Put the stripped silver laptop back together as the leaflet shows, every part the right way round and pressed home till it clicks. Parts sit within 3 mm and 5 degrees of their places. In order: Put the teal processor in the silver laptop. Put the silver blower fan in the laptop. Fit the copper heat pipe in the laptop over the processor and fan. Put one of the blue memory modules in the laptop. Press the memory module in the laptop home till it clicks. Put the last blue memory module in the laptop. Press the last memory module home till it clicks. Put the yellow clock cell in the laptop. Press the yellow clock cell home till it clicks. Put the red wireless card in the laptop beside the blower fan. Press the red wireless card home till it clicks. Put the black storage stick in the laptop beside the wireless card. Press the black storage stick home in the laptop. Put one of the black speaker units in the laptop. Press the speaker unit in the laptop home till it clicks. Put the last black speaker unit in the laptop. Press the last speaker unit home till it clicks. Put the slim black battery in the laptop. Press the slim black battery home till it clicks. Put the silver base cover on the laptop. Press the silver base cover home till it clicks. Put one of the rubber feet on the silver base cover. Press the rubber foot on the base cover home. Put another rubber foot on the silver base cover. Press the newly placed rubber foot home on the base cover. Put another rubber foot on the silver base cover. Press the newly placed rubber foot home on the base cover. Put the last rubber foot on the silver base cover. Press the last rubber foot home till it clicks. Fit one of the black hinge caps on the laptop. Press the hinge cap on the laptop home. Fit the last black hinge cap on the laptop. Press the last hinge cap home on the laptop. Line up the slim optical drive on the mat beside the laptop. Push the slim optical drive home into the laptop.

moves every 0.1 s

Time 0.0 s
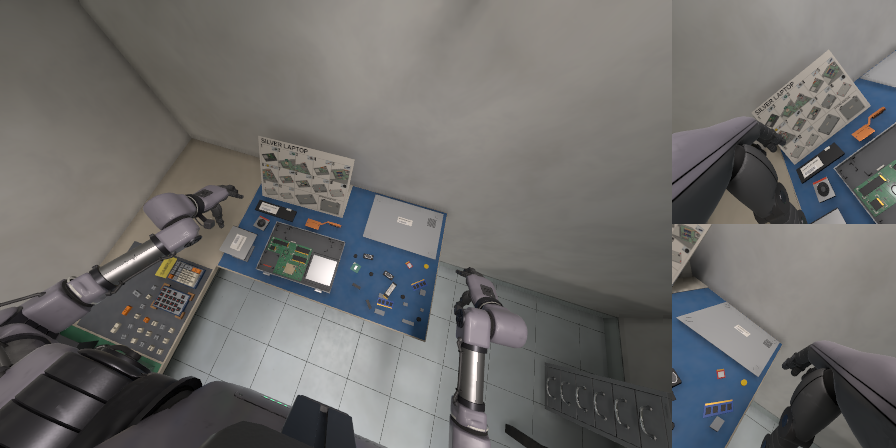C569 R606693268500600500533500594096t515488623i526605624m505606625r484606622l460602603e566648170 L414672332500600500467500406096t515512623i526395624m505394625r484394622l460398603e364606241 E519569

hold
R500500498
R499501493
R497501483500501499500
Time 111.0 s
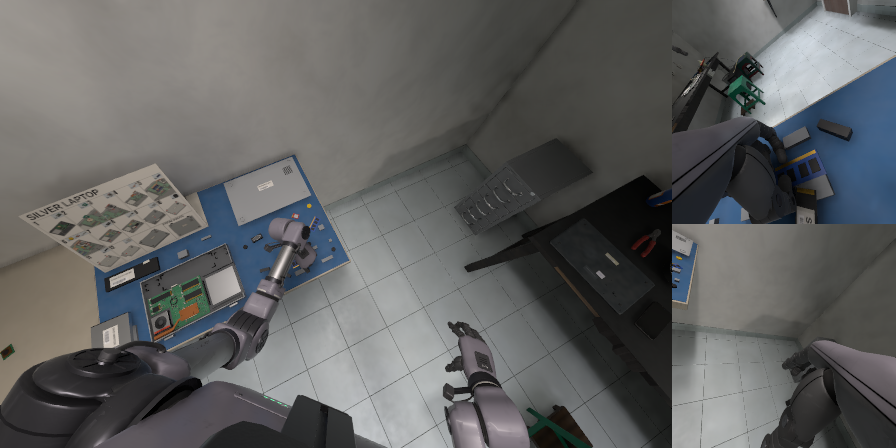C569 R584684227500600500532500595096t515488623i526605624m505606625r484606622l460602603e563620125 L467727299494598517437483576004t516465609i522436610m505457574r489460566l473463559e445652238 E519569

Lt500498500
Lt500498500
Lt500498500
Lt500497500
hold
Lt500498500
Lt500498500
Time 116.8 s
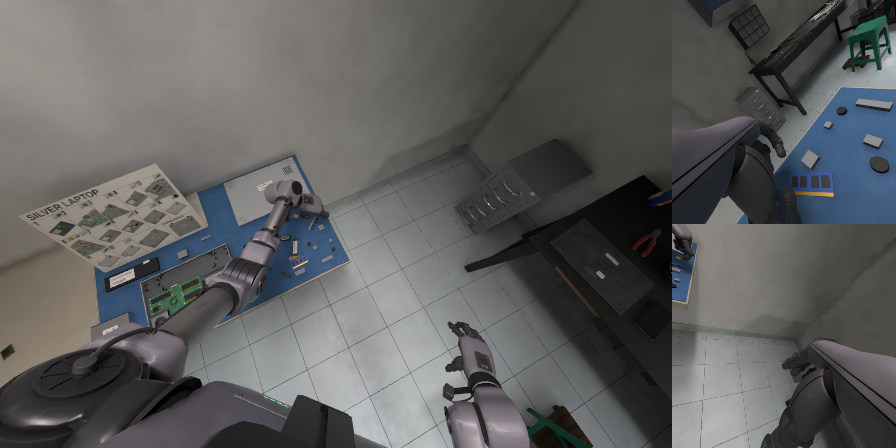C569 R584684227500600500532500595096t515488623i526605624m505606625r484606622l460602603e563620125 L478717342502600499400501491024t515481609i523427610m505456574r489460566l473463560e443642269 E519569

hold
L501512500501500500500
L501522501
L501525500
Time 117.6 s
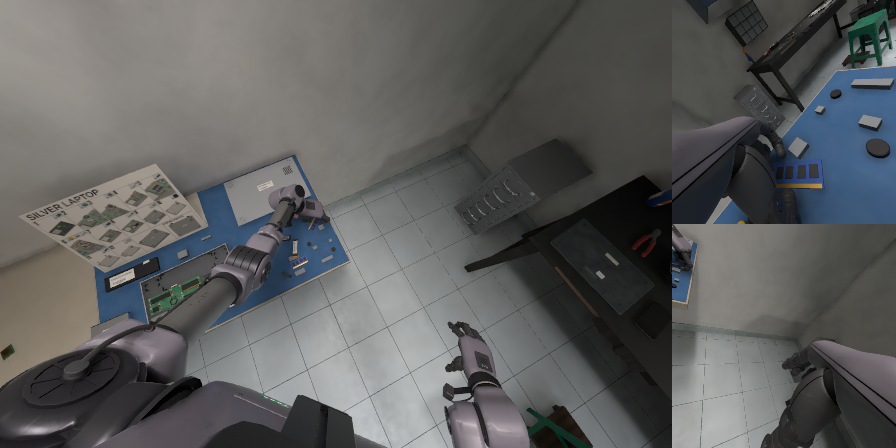C569 R584684227500600500532500595096t515488623i526605624m505606625r484606622l460602603e563620125 L478728342502600500400502491024t515481608i523427610m505456574r489460566l473463560e446637276 E519569

hold
hold
Lt500496500i500503500
L500501500500500499500t500494500i500505500
hold
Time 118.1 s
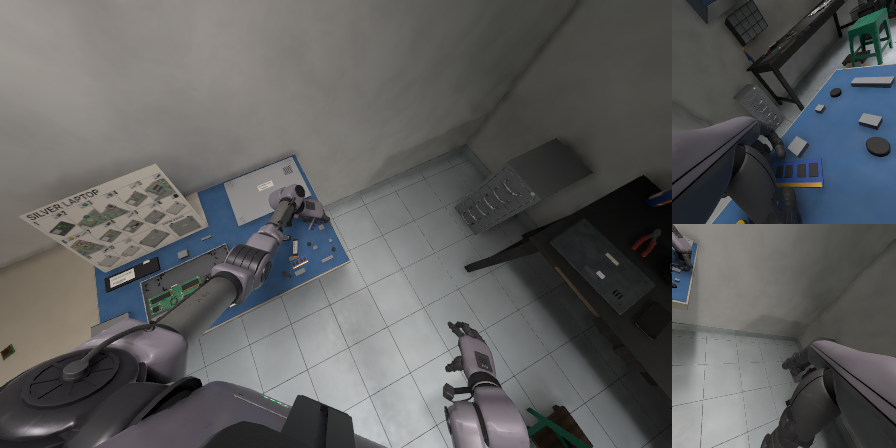C569 R584684227500600500532500595096t515488623i526605624m505606625r484606622l460602603e563620125 L478728343501600500400501491022t516480608i523428609m505456574r489460566l473463560e447637276 E519569

Li500505500
Li500505500
L501501499i500505500
Lt500497500i500499500
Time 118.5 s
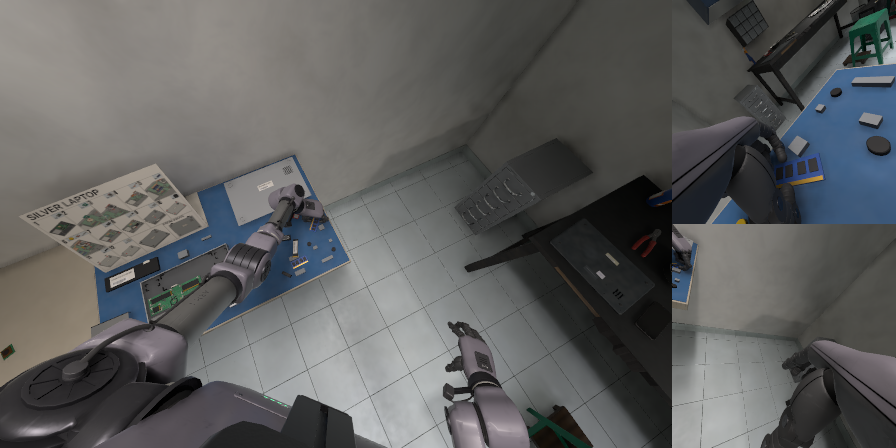C569 R584684227500600500532500595096t515488623i526605624m505606625r484606622l460602603e563620125 L478728343502600500400502491016t516476608i523435610m505456574r489460566l473463560e446636277 E519569

Lt500501500i500501499
Lt500498500i500503499m500500498r500500499l500500498
Lt500497500i500505499m500500497r500500497
L500499499m500500497l500500497
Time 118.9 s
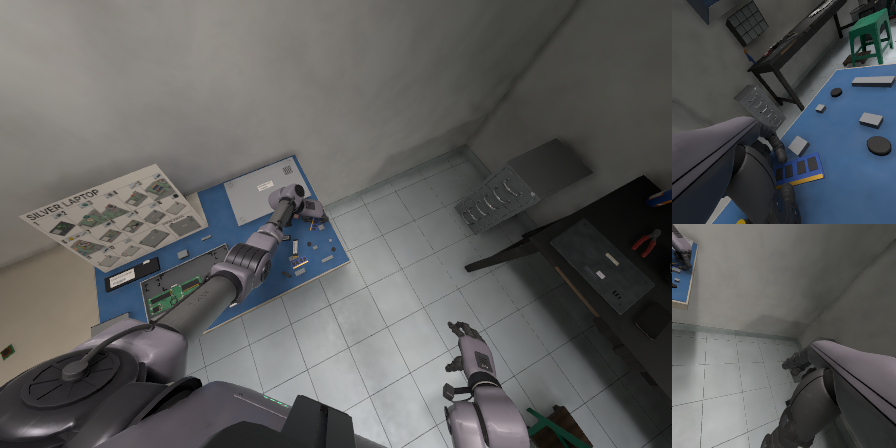C569 R584684227500600500532500595096t515488623i526605624m505606625r484606622l460602603e563620125 L478728343502600500400502491015t516476608i523435609m505456573r489460565l473463558e446636277 E519569

L501498499t500496499i500505498m500500497r500500497
L501494499m500500497r500500497l500500498
L500488500i500505498m500500497l500500498
L500484500m500500497r500500497l500500498
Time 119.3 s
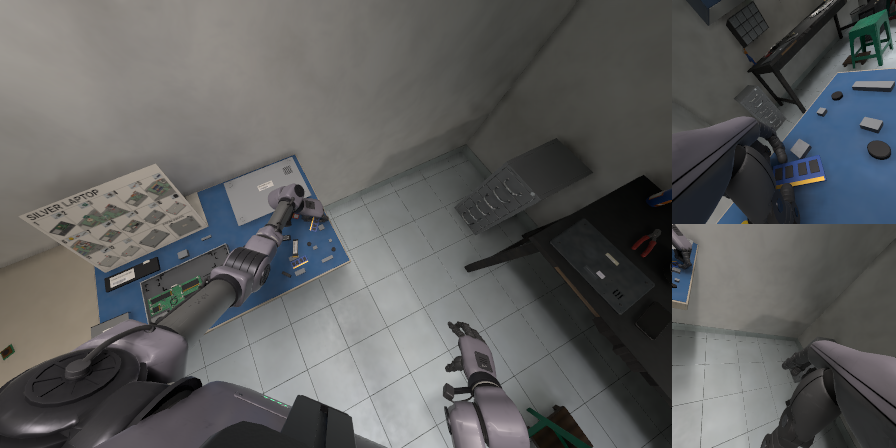C569 R584684227500600500532500595096t515488623i526605624m505606625r484606622l460602603e563620125 L478725343502600500400502491015t515476609i522435610m505456569r489460561l473463556e445638274 E519569

L500482500
L500485500t501496498i500505498m500500497r500499498l500499498
hold
L500499499
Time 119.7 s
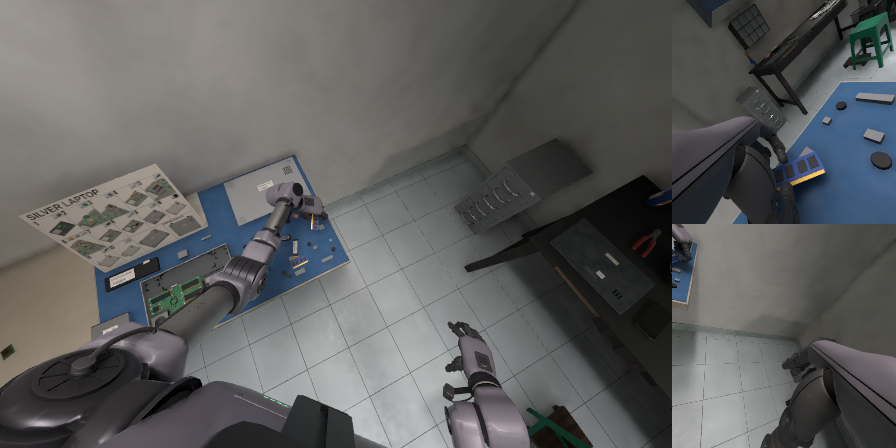C569 R584684227500600500532500595096t515488623i526605624m505606625r484606622l460602603e563620125 L478720343502600500400502491013t515475608i522436610m505456565r488459558l473462553e444641270 E519569

Lt501496499m500499499r500499499l500499499
hold
L500494500
L500484500
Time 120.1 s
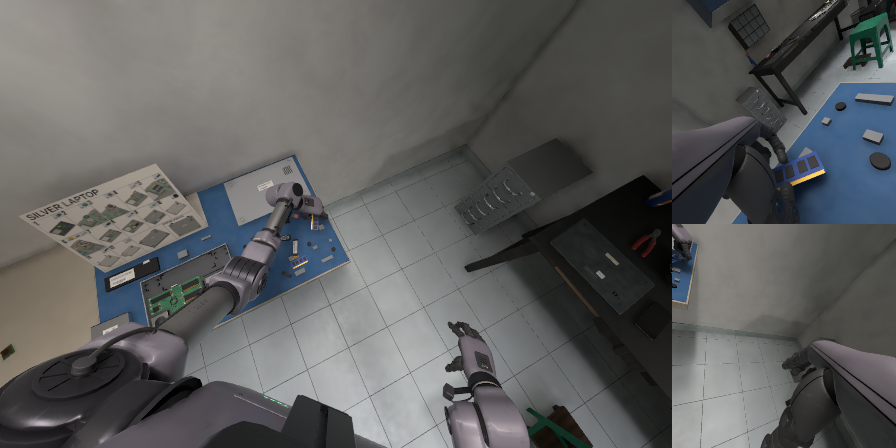C569 R584684227500600500532500595096t515488623i526605624m505606625r484606622l460602603e563620125 L478719342502600500400502491014t515475609i522436610m505455564r488458557l472461552e444641269 E519569

L500476500
L500475500
L500481500
L500491500
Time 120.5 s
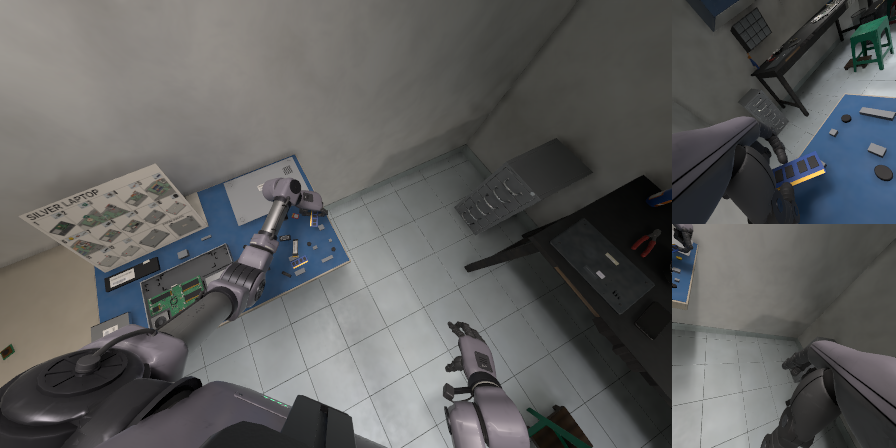C569 R584684227500600500532500595096t515488623i526605624m505606625r484606622l460602603e563620125 L478710342502600501400502491014t515475609i522436610m505455564r488458557l472461552e442643266 E519569

hold
hold
B499500500
B493496500
B482488500
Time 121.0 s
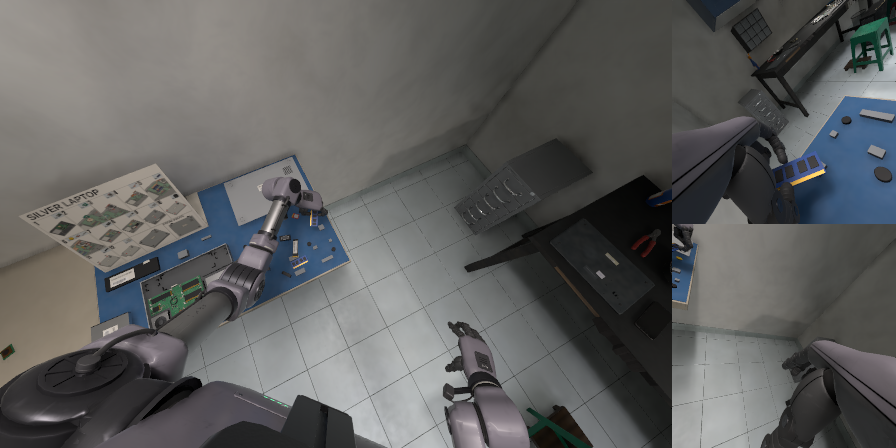C569 R584684227500600500532500595096t515488623i526605624m505606625r484606622l460602603e563620124 L478709342502600500400502491014t515475609i522436610m505455564r488458557l472461552e442643265 E519569

B470480500
B460473499
B452468499
B448465499
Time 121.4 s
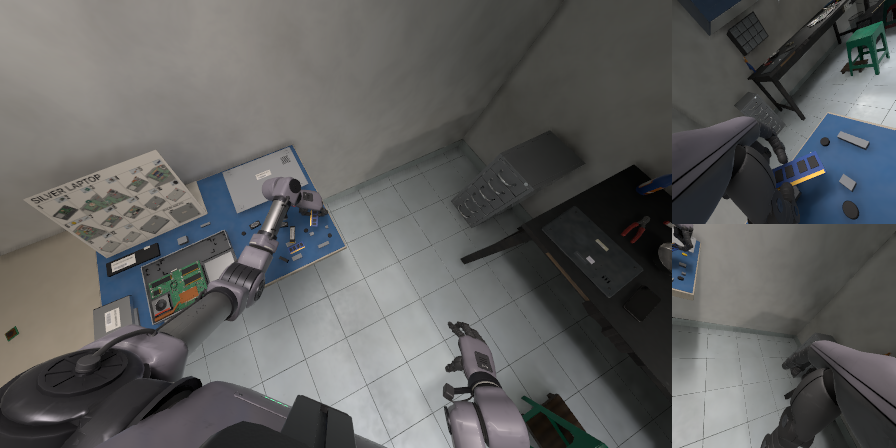C569 R584681220500600500531500595096t515488623i526605624m505606625r484606622l460602603e563617117 L478706335502600500400502490014t515475609i522436610m505455564r488458557l472461552e442641258 E519569

B448465500
B453468500
B461474500
B471481499
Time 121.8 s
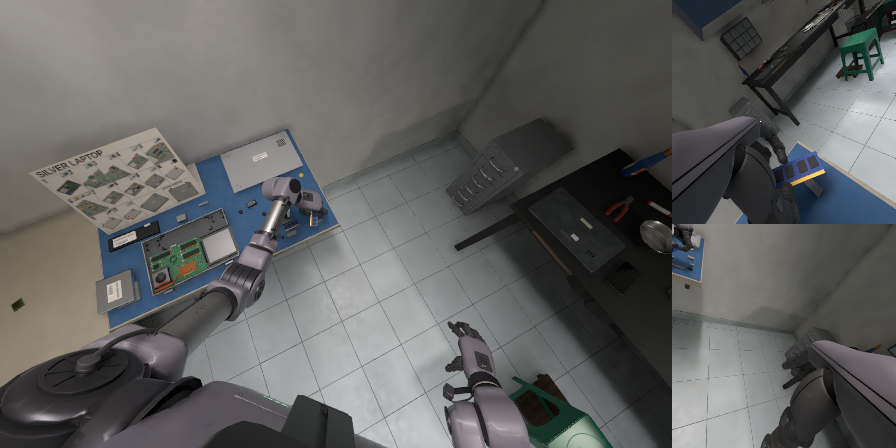C568 R584683224500600500532500595096t515488623i526605624m505606625r484606622l460602603e562619123 L479709340502600500400502491014t515475609i522436610m505455564r488458557l472461552e442642264 E519569

B483489500
hold
hold
hold
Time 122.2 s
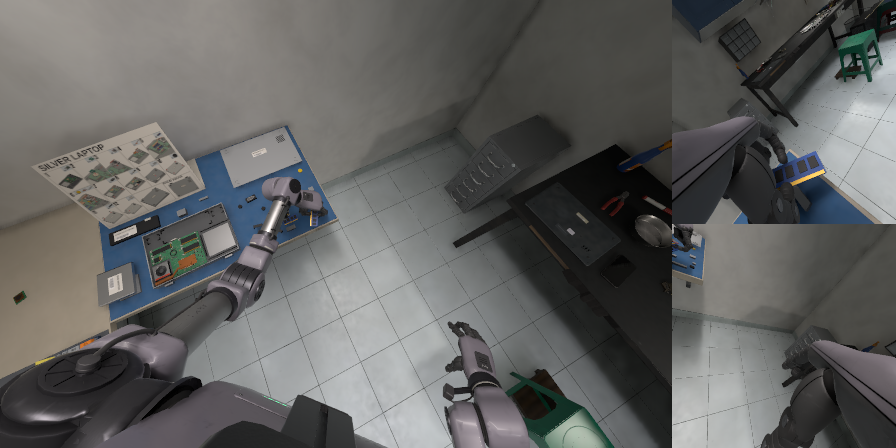C569 R586681228500600500532500595096t515488623i526605624m505606625r484606622l460602603e565616126 L481706343502600500400502491014t515475609i522436610m505455564r488458557l472461552e444640267 E519569

hold
hold
hold
hold
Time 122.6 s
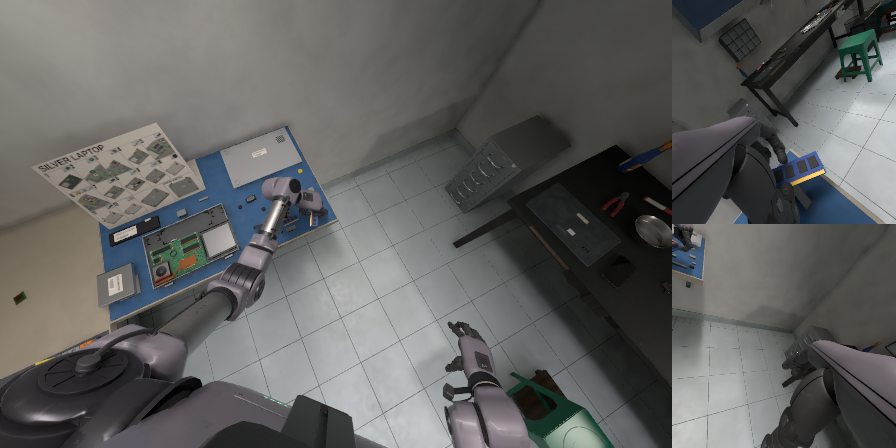C569 R586681228500600500532500595096t515488623i526605624m505606625r484606622l460602603e565617126 L481706343502600500400502491014t515475609i522436610m505455564r488458557l472461552e444640267 E519569

hold
L488500497500494500500
L474501494500488500500
L457502489501481500500
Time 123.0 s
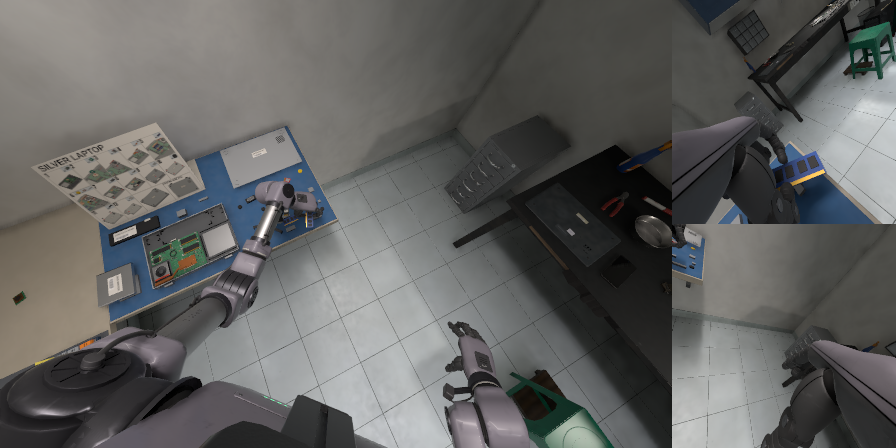C569 R586681228500600500532500595096t515488623i526605624m505606625r484606622l460602603e565617126 L476706342502600500402502483014t515475609i522436610m505455564r488458557l472461552e440642263 E519569

L449502486501476499500
L442502484501473499500
L439502484501472498500
L437501484501471498500
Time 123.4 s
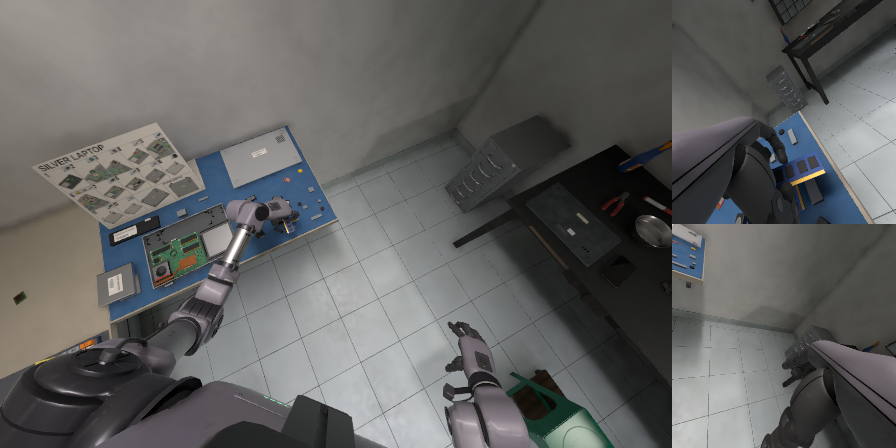C569 R586681228500600500532500595096t515488623i526605624m505606625r484606622l460602603e565616126 L450707336503600503417504445014t515475609i522436610m505455564r488458557l472461552e419645246 E519569

L438502484501471498500
L437502484501471499500
L438502484501471498500
L439502485501471498500
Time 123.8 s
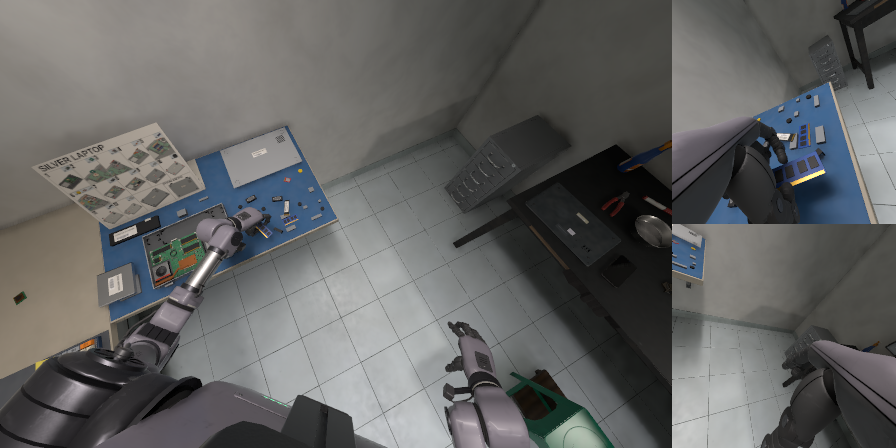C569 R586681228500600500532500595096t515488623i526605624m505606625r484606622l460602603e565616126 L425707329504600505447507416014t515475609i522436610m505455564r488458557l472461552e398639232 E519569

L437502484501470498500
L439502484501471498500
L438502484500471498500
L438503484500471498500
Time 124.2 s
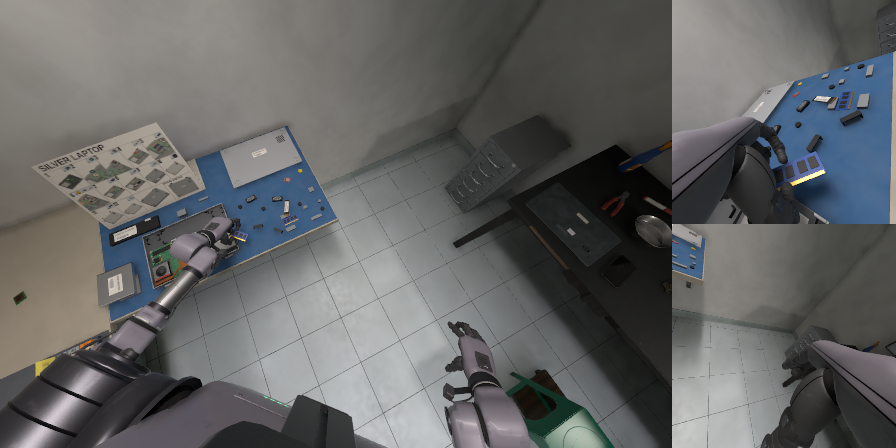C569 R586681228500600500532500595096t515488623i526605624m505606625r484606622l460602603e565616126 L399708323505600507485508401014t515475609i522436610m505455564r488458557l472461552e384629223 E519569

L438503484501471498500
L438503484501471498500
L437503484500471498500
L437502485500471498500
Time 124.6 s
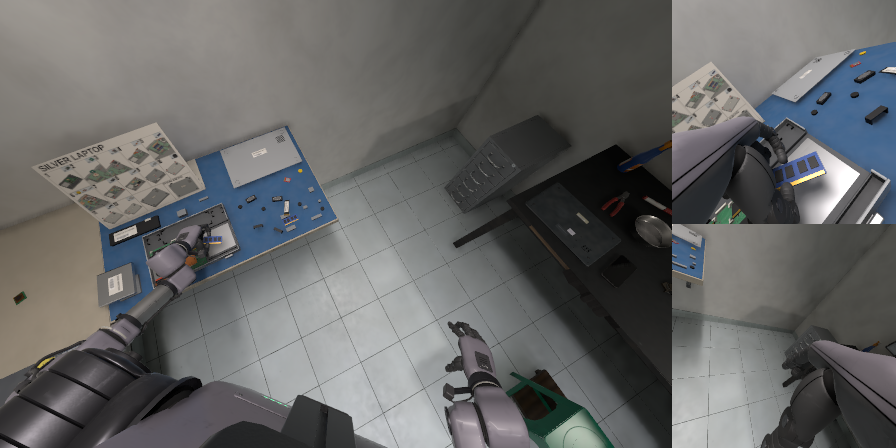C569 R586681228500600500532500595096t515488623i526605624m505606625r484606622l460602603e565616126 L374709316505599509525508404014t515475609i522436610m505455564r488458557l472461552e375621219 E519569

L438503485501471497500
L444507486501473497500
L454512488500477497500
L472518493500486498500
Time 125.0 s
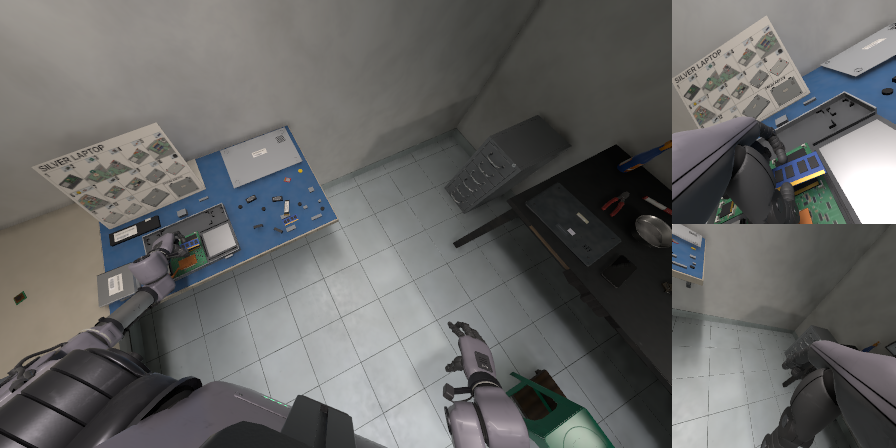C569 R586681228500600500532500595096t515488623i526605624m505606625r484606622l460602603e565617126 L352712311506599512557506418014t515475609i522436610m505455564r488458557l472461552e372617220 E519569

L486522497500493500500
L497516499
hold
hold
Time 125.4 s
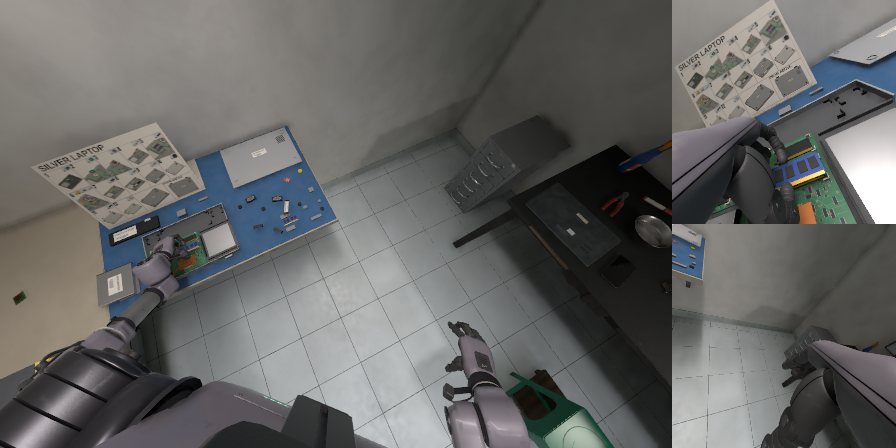C569 R586681228500600500532500595096t515488623i526605624m505606625r484606622l460602603e565617126 L350717310505599512560506420014t515475609i522436610m505455564r488458557l472461552e377623222 E519569

hold
L499504500500500498500
L497508501499500496500
L498508501
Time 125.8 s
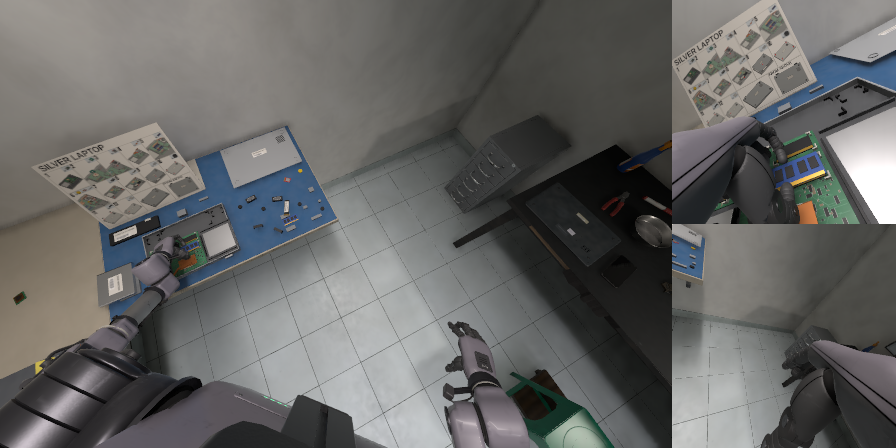C569 R586681228500600500532500595096t515488623i526605624m505606625r484606622l460602603e565617126 L350719311509599511560504420014t515475609i522436610m505455564r488458557l472461552e378624223 E519569

L500506501
L500505499
L500504500
L500503500
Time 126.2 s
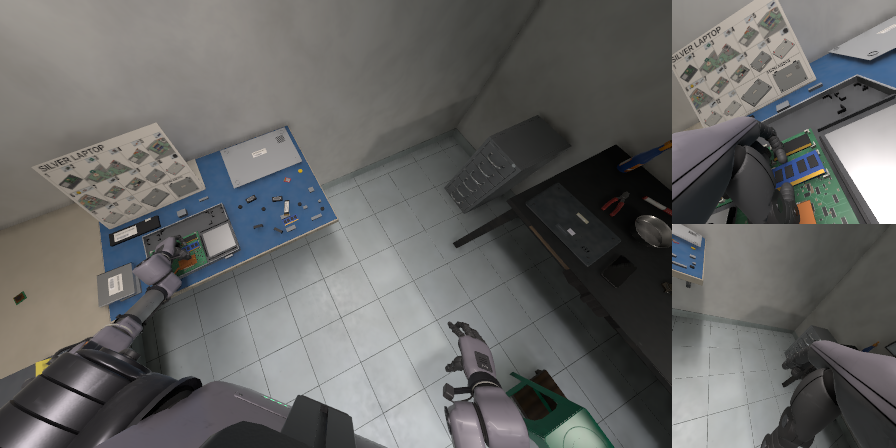C569 R586681228500600500532500595096t515488623i526605624m505606625r484606622l460602603e565617126 L350720311509599511560504420014t515475609i522436609m505455564r488458557l472461552e379625224 E519569

Lt501495498i499504499
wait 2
Lt501498499i500502499
Lt500501500i500501500
Li500499500
hold
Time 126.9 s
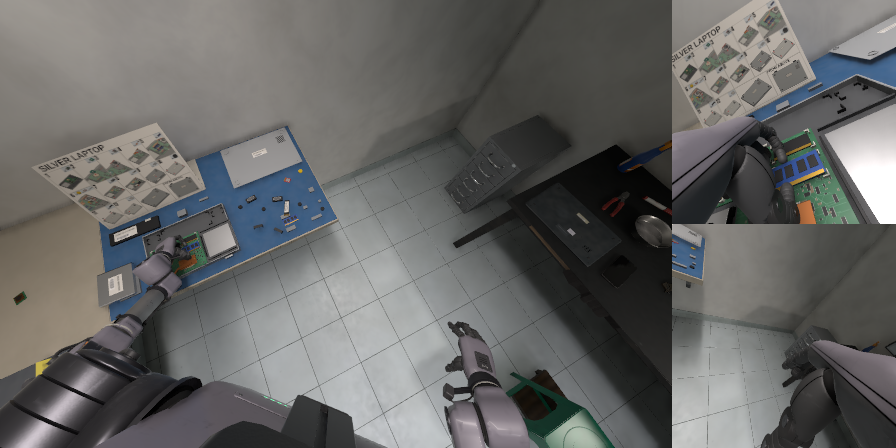C569 R586681228500600500532500595096t515488623i526605624m505606625r484606622l460602603e565617126 L350720311509599511560503420015t516475608i522436609m505455564r488458557l472461552e379625223 E519569

Lt500502501i500498500
L500502500i500498500
Lt500505501i501496500
Lt499506501i500497500
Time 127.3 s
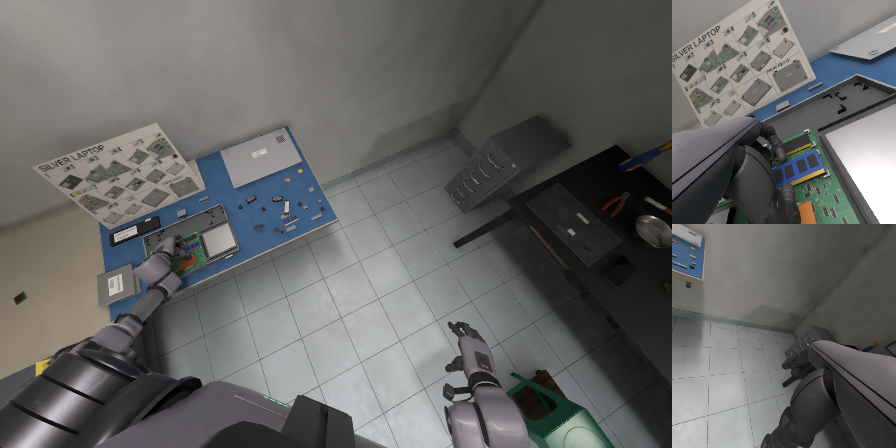C569 R586681228500600500532500595096t515488623i526605624m505606625r484606622l460602603e565617126 L350720311509599511560503420017t516476608i523433610m505455564r488458557l472461552e379625224 E519569

Lt499506501
Lt499506501
hold
Lt500505501
hold
L501501498
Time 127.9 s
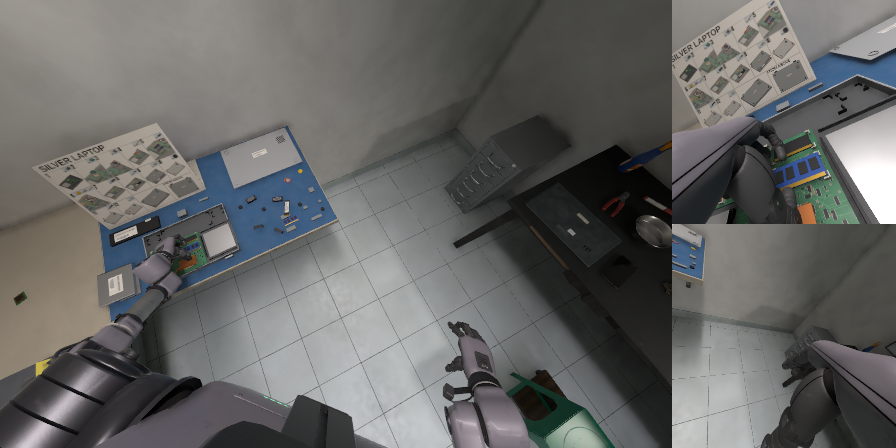C569 R586681228500600500532500595096t515488623i526605624m505606625r484606622l460602603e565617126 L350720311509599511560503420022t516480608i523431610m505455564r488458557l472461552e379625224 E519569

L501498499
L500494499t499503502
L500493500
Lt500498500i500499500m500501503r500501502l500501502
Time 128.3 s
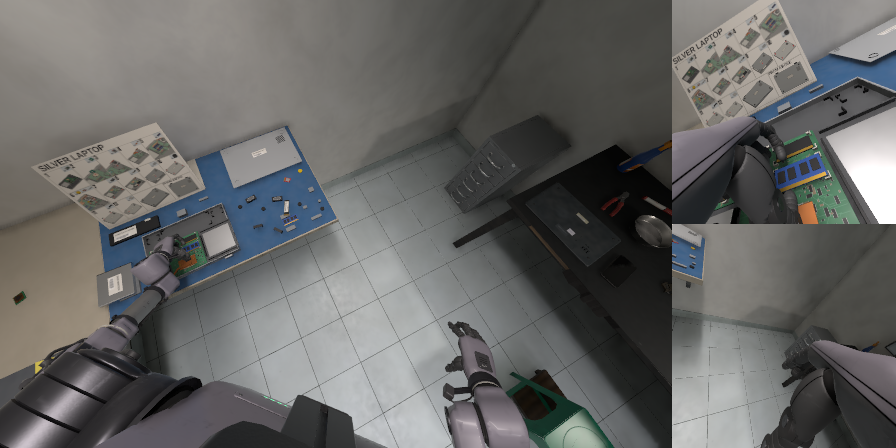C569 R586681228500600500532500595096t515488623i526605624m505606625r484606622l460602603e565617126 L350718310509599511560503420025t515484610i523431610m505455564r488458557l472461552e377623223 E519569

Lt500495499m500501505r500501505l500501504
Lt500495499i500499500m500500506r500501506l500501505
Li500499500m500500506r500501505l500501504
L500499504500500502500r500501504l500500503
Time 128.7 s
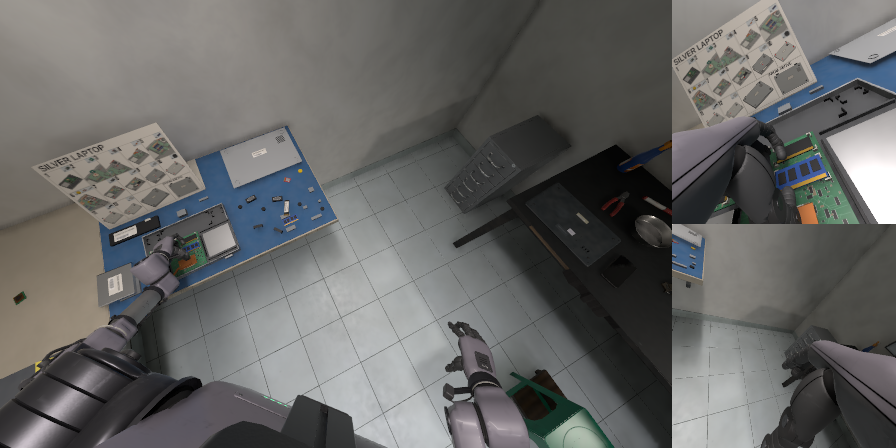C569 R586681228500600500532500595096t515488623i526605624m505606625r484606622l460602603e565617126 L350718310509599511560504420020t515479609i523430610m505456571r489460564l473462558e377623223 E519569

L501499510501500507500m500500503l500500502
L502499515501499510500
L503500516501499510500m500500501
L503502512501499508500
